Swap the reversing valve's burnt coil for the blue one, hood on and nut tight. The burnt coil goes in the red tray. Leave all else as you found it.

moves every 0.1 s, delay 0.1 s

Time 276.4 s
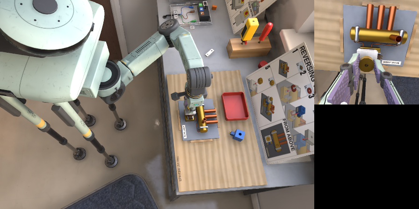C566 R533736352501600501522501402028e514715430

R500499500500459500500
R499499500500460500500
R499499500499460500500
R499499499499460500500
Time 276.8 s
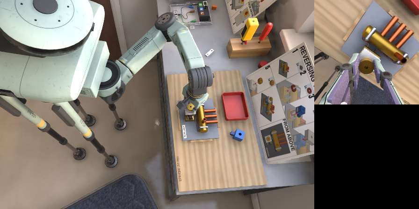C566 R534736353501600501571500430027e510708432

R500499499499460500500
R501500500500514500500
hold
hold
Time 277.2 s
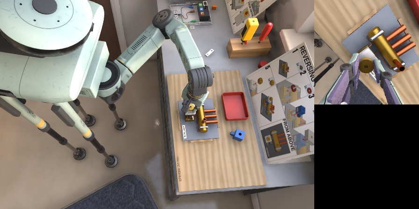C566 R534736352501600501577500437027e508704433

hold
hold
R500500500500500500515
hold
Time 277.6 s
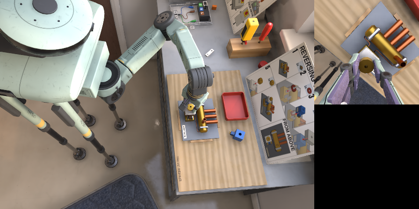C566 R534736352501600501576500435027e509706433

hold
hold
hold
hold
